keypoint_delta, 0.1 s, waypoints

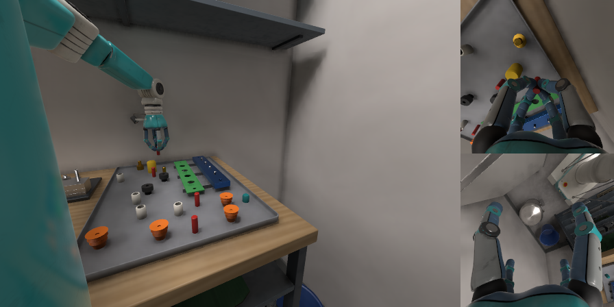R 401 69 7, 0 100 0, -64 0 77, 126, tips 0 -73 123, 72 0 123, 0 72 123, -72 0 123. L -279 153 655, 0 100 0, -56 0 83, 7, tips 0 11 122, 11 0 122, 0 -10 122, -9 0 122. Base. Head 50 15. Camera 1118, 0 26 97, 100 0 0

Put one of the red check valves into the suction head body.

R500500500t500500500i500500500m500500500 L500498500504500494496500506t500490494i486500492m500515491r513500492 B501500500 E499500
